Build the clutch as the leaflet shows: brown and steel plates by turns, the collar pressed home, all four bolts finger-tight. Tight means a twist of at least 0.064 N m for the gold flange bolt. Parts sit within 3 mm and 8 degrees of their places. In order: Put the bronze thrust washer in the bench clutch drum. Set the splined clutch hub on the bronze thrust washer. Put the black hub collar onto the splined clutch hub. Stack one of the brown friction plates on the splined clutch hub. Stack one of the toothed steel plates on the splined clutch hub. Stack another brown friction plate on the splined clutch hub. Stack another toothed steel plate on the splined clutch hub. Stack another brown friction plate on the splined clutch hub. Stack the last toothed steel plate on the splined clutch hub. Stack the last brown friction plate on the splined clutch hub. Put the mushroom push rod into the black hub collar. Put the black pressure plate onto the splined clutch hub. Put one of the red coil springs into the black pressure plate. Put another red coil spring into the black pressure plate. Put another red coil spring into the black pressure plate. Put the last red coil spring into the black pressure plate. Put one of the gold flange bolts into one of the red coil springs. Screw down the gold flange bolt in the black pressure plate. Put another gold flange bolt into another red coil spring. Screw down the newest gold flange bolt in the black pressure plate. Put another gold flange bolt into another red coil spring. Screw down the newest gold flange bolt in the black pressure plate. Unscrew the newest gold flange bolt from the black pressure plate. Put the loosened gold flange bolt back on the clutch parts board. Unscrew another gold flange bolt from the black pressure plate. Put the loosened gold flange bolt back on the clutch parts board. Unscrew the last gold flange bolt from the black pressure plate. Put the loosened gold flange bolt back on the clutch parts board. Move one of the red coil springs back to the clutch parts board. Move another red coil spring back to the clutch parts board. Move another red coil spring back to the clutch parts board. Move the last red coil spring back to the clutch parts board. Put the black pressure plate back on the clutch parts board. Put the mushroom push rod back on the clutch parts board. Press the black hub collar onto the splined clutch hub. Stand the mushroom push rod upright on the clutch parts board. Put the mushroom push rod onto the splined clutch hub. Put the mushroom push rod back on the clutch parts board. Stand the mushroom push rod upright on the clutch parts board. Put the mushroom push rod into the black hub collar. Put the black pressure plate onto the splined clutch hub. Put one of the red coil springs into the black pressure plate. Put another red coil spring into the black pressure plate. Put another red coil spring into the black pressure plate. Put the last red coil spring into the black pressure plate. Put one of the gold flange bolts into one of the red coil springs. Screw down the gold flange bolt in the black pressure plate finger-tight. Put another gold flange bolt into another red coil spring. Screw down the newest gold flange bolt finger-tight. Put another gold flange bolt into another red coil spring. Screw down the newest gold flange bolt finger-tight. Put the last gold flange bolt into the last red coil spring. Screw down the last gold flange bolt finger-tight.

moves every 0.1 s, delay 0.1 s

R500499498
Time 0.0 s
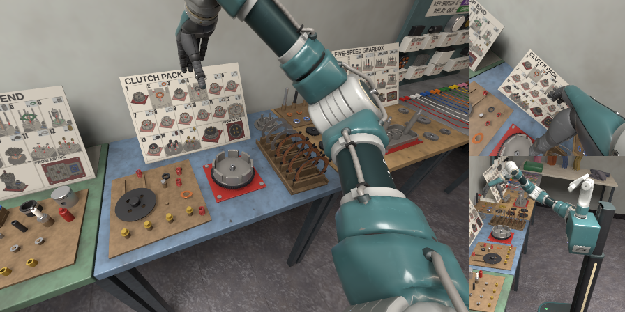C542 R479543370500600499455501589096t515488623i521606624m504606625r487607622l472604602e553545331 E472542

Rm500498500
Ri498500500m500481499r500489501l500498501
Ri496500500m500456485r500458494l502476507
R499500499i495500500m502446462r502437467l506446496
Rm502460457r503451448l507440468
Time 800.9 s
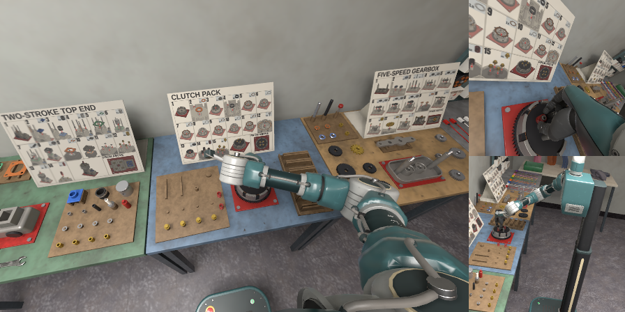C553 R514657347503600505548495587012t515527624i515565626m506544568r490541561l479540555e580603296 E489553

R481498490499471500500r500500502
R480503490499471500500m500500502r500500502
R479505490499471500500m500500502r500500502l501500501
R479505489499471500500r500500502
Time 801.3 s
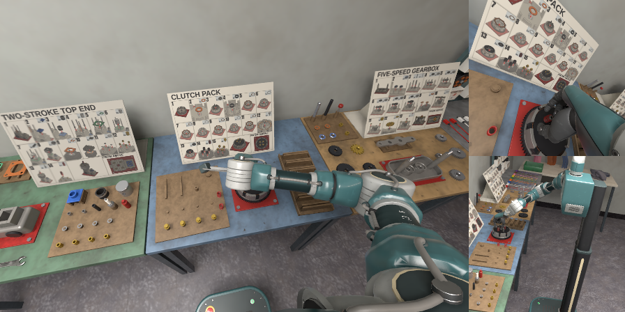C553 R506656343502600504507496600015t515526625i515568625m506543572r490541563l478539559e584600296 E489553

R478505489499471500500m500501502r500500502e506490503
R479505489499471500500l500500501
R479506490498472500500
R479507490498472500500
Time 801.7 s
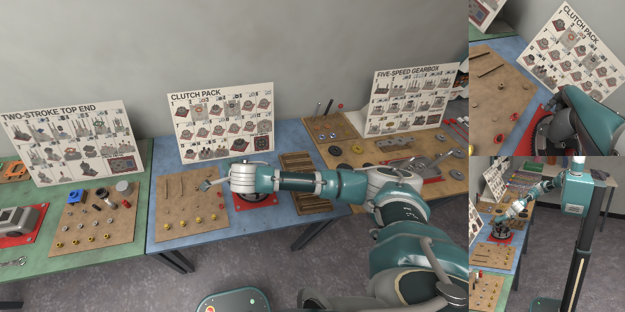C553 R497658339501600503464498593015t515526625i515568625m506544574r490541565l479539560e586596297 E489553

R480508491499471500500r500499501
R482511491499471500500
R486514493499474500500e495489511
R492510496499484500500
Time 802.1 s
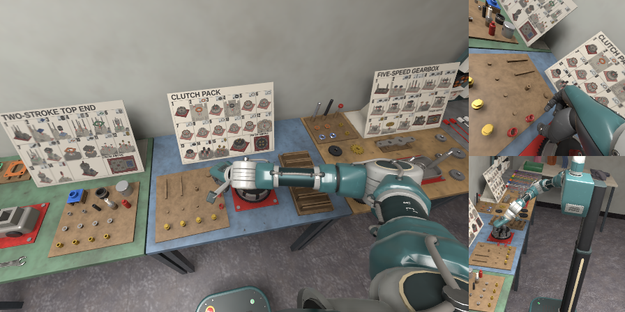C553 R489663336500600501429500570015t515526625i515568625m506544574r490540566l479539560e584592301 E489553

R497504498
hold
hold
R500512499
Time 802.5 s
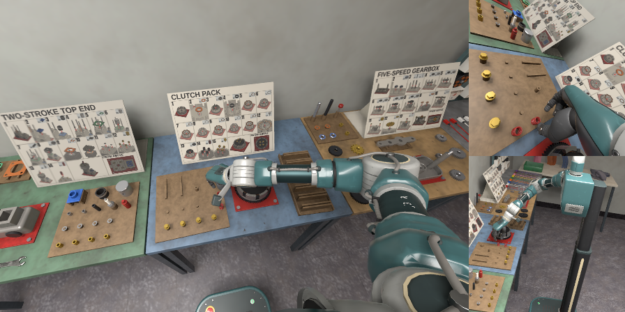C553 R488665335500600500423500563015t515526625i515568625m506544574r490540566l479539560e584592302 E489553

R501523498
R500523498
R499516499
R499509499
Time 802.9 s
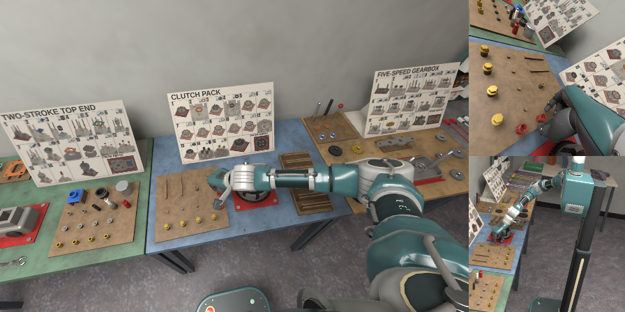C553 R488673335500600500423500564015t515526625i515568625m506544574r490540566l479539560e582596300 E489553

hold
hold
hold
Rt500506500i501495500
hold
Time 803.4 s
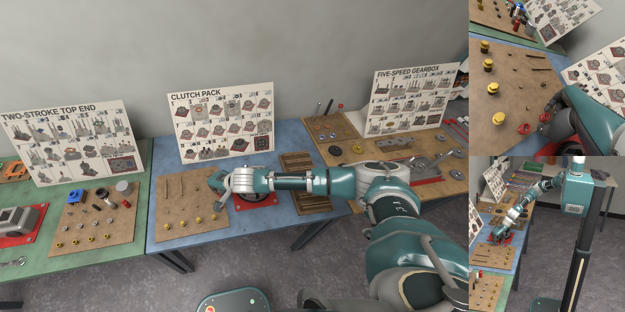C553 R488674335500600500423500564013t515527625i515567625m506544574r490540566l479539560e582596300 E489553

Rt500506500i500495500
Rt500506500i500495500
Rt500505500i500495500
Rt500502499i500499499
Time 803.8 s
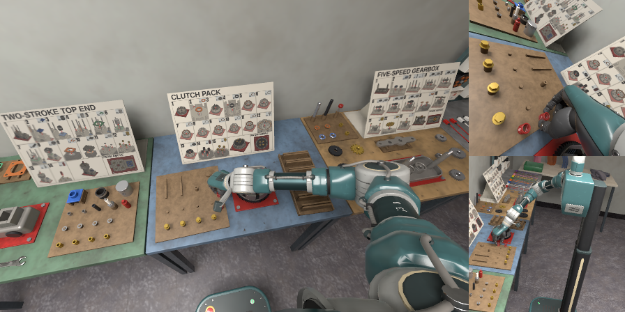C553 R488674335500600500423500564005t515533625i515562626m506544574r490540566l479539560e582596300 E489553

Rt500506498i501495498m500500498r500501498l500500498
Rm500500497r500500497l501500497
R500494499m500500497r500500497
R500484499m500500497r500500497l501500497
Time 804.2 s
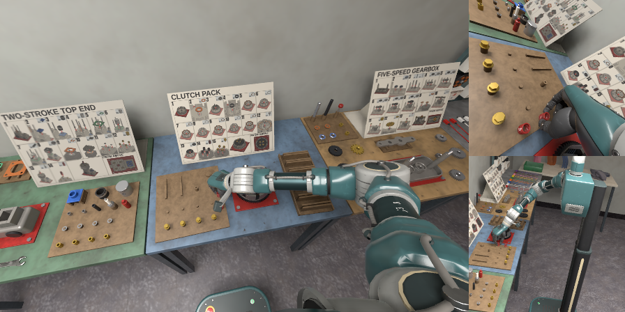C553 R488674335500600500423500564004t515534625i516562625m506544572r490540564l479539557e582596300 E489553

R504473501m500500497r500500497
R512466504m500500497r500501498l500501498e517475504
R522463508500499500500
R530465511500498500500
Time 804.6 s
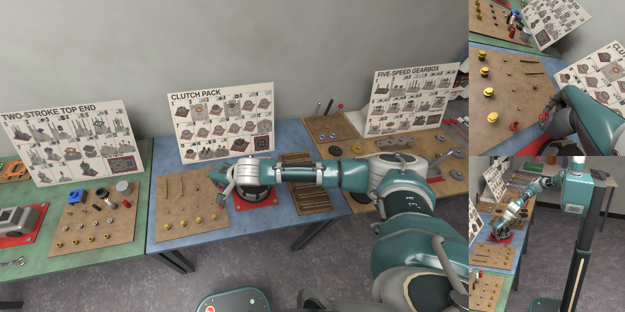C553 R494660337500600500423500563004t515534625i516562625m506544568r490541561l479540555e589587301 E489553

R536470513500498500500m500500499r500501499
R540475515500498500500
R542483516500497500500
R543492517
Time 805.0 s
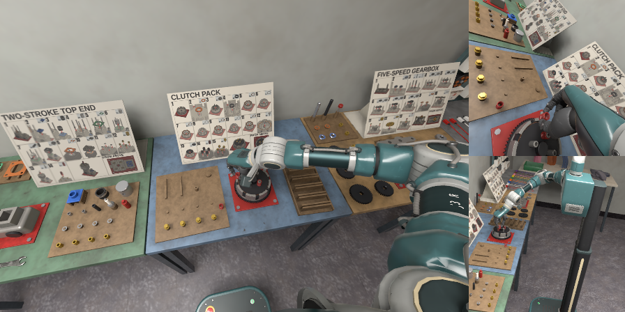C553 R511650344499600501420499560004t515534625i516562625m506544568r490541560l479540555e601575296 E489553

R539502515499498500500
R529512511
R517513507500499499500
R507507502
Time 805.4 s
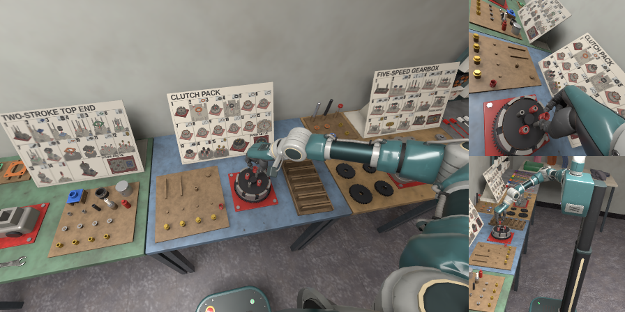C553 R524653349500600500419500559004t515534625i516562625m506544568r490541560l479540555e605571292 E489553

hold
hold
hold
hold
Rt501505498
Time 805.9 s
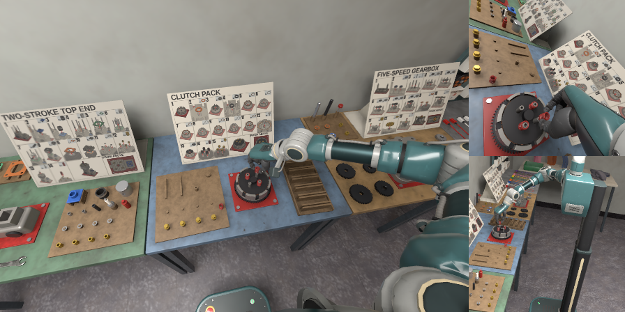C553 R525653349500600500419500559004t515534625i516562625m506544568r490541560l479540555e605571292 E489553

R500502498
R500504498
R500505498500500499500
R499504498
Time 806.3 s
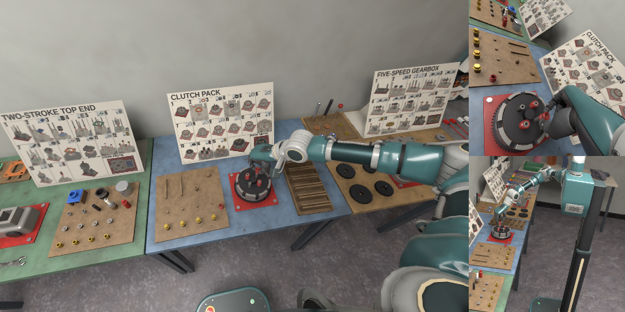C553 R525655349500600500419500559004t515534624i516562625m506544568r490541560l479540555e605572292 E489553

R499504498
R499505498
R499505498e499498502
R499505499
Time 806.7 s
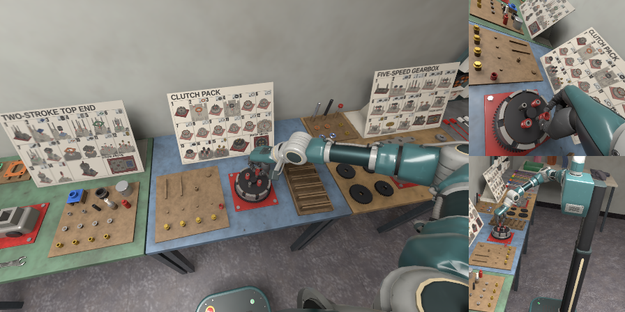C553 R525657348501600500419501559004t515534624i516562625m506544568r490541560l479540555e604572292 E489553

R499504499
R499505498
R499505499
R499505499
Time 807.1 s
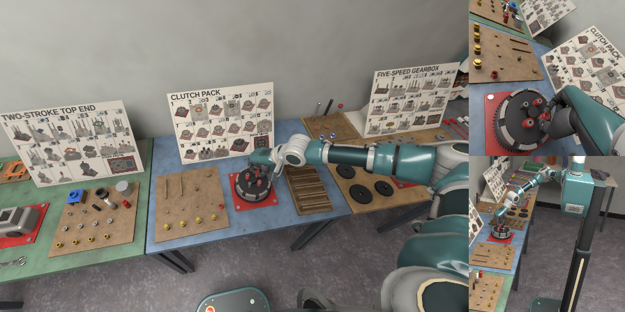C553 R525659349501600500419501559004t515534624i516562625m506544568r490541560l479540555e604573293 E489553

R499504499
R499504498
hold
hold
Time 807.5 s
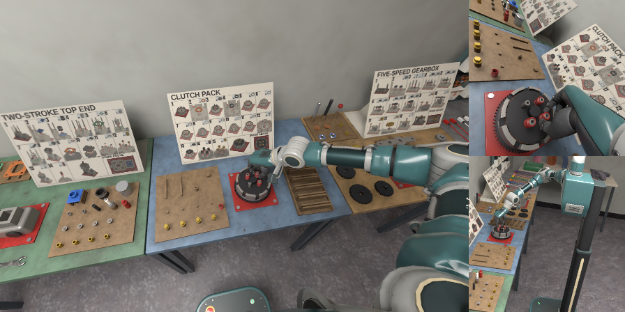C553 R525661349501600500419501559004t515534624i516562625m506544568r490541560l479540555e603574293 E489553

hold
R499499499t501502500i500497500
Rt500501500i500499500
R499498499t500499500i500501500
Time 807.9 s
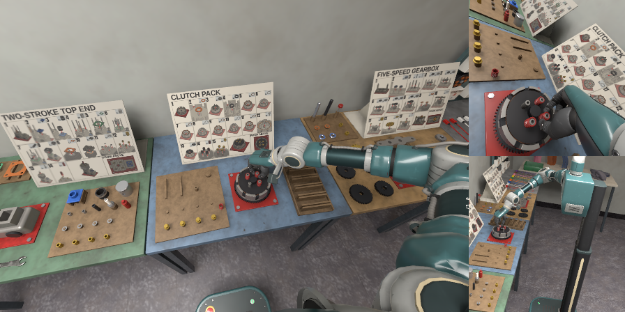C553 R525661349501600500419501559005t516533624i516562626m506544568r490541560l479540555e603574293 E489553

R499496499t500498500i500502500
R499493498t500498500i500503500
R497489497t500497500i500503500
R488482490t500495500i500503500m500500502r500500502l500500502
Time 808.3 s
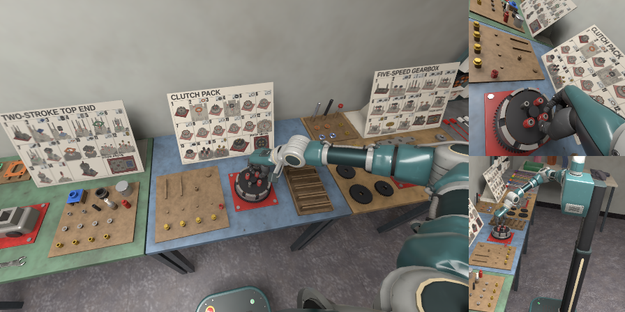C553 R525659348501600500419501559008t516531624i516564626m506544567r490541560l479540555e604573293 E489553

R477478481m500499504
R467483474501499500500i499501500r500500503
R462493470m500499503l500500502
R460502469500499500500m500500502r500500502
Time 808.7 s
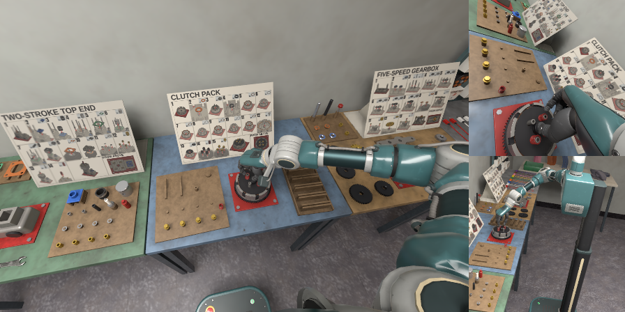C553 R512652339501600501419500558013t515527624i515567626m507543571r490541563l478540557e602575294 E489553

R461508469m500500502r500500502l500500502
R462514470500499501500m500501502
R465519472r500499501e478525507
R471523477l501499501
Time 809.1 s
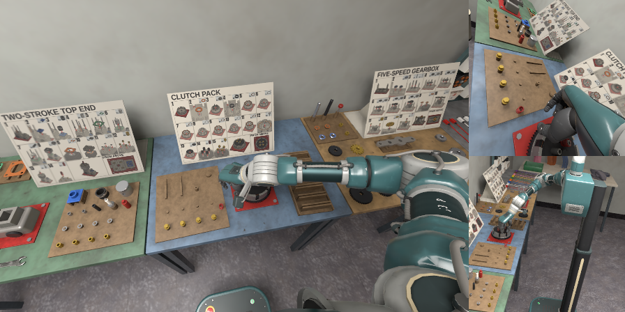C553 R498657328500600500418500557013t515527624i515567626m507543574r490541565l478540559e596583297 E489553

R479524483500499500500r500499501
R488516490
hold
hold
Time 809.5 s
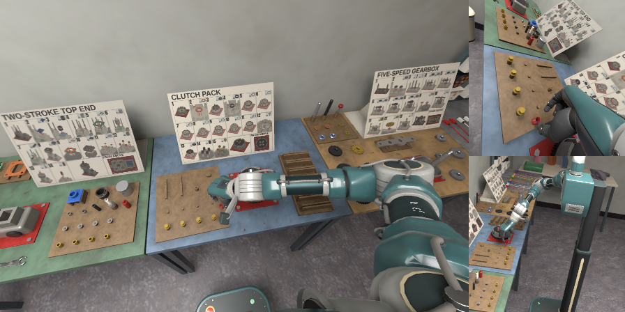C553 R490665323500600500417500556014t515527624i515567626m507544574r490540566l479539560e589592298 E489553

hold
R500512500
R500524500
R500524499
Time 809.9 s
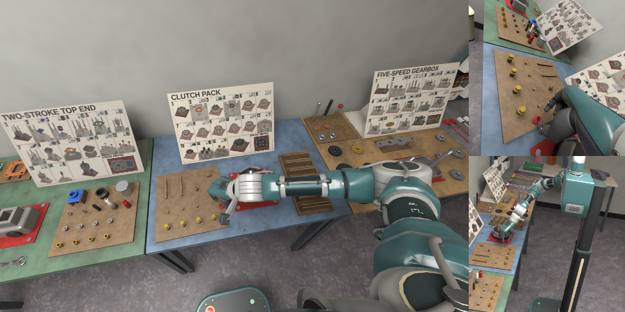C553 R491670323500600500417500556014t515527624i515567626m507544574r490540566l479539560e588594297 E489553

R500516499
R500508499
R499503499
hold
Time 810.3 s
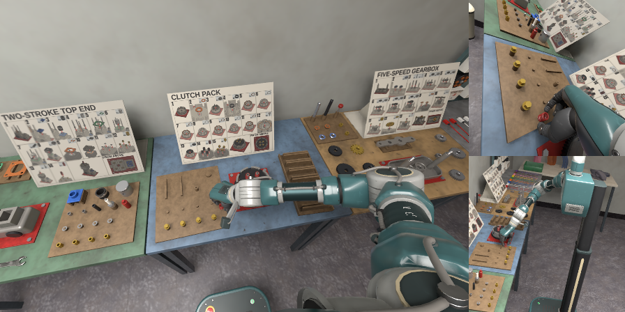C553 R491674323500600500417500556014t515527624i515567626m507544574r490540566l479539560e587597296 E489553

hold
R500499499t499503500i500496500
Rt499505500i500494500
Rt500505500i501494500
Rt500504500i501494500
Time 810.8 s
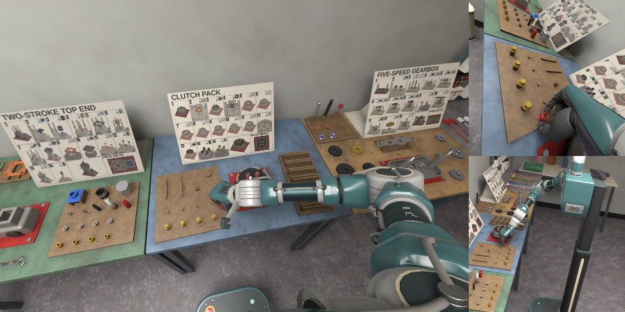C553 R491674323500600500417500556008t515530624i515563626m507544574r490540566l479539560e587597296 E489553

Rt500504500i501494500
Rt500502499i500497499
Rt501505498i501494497m500500498r500500498l500500498
Rm500500497r500500497l500500497
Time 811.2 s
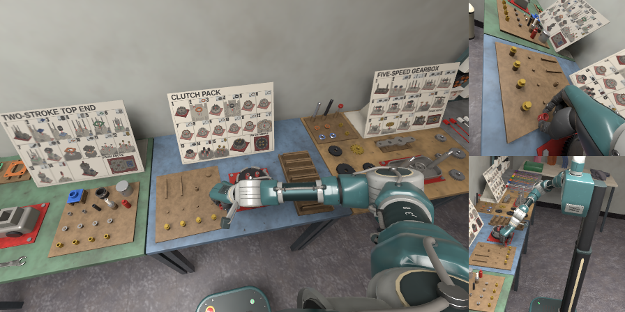C553 R491674323500600500417500556005t515531625i516560626m507544574r490540566l479539560e587596296 E489553

R499498499t501507499i501494499m500500497
R499490499m500500497r500500497l500500497
R501479500m500500497l500501498
R509470504500501500500e513478505
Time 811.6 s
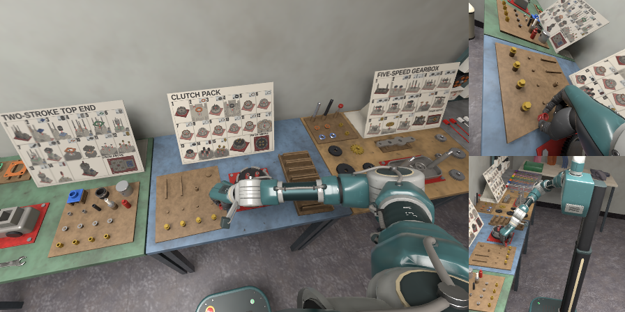C553 R491671323500600500417500556005t515532625i516560626m507544570r490540562l479539556e589594297 E489553

R517465510i501493498m500500498r499501498l500501499e519471503
R527467516
R533472519500501500500
R537477521
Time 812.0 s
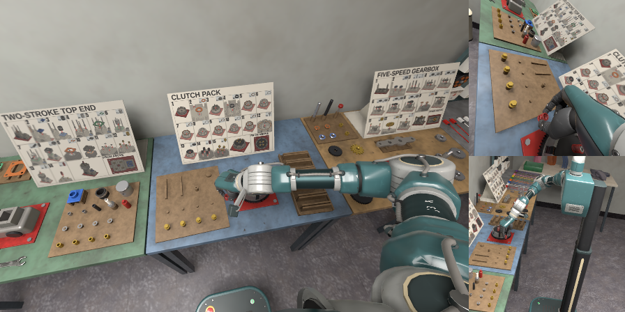C553 R498659327500600500418500557005t515532625i516560626m507544568r490541560l478540555e595585297 E489553

R537481521499501500500
R532492518
R524502514500501499500
R513505508
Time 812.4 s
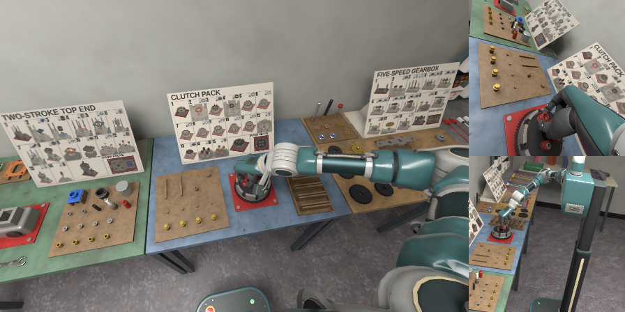C553 R515652337499600500419500558005t515532625i516560626m507544568r490541560l478540555e605574291 E489553

hold
hold
hold
hold
hold
